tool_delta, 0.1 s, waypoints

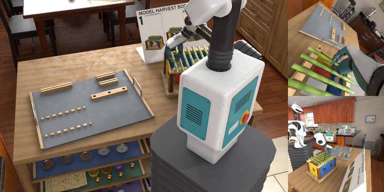R 133 913 1386, 0 100 0, -100 0 -9, 10, tips 15 34 125, 24 59 125, 7 59 125, -10 42 58, -22 42 52. Base. Camera 1076, -1 64 77, 100 2 0

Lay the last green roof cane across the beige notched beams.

R500500500500501500504t500497500i500503500m500503500r500500500l500499501 B500500500
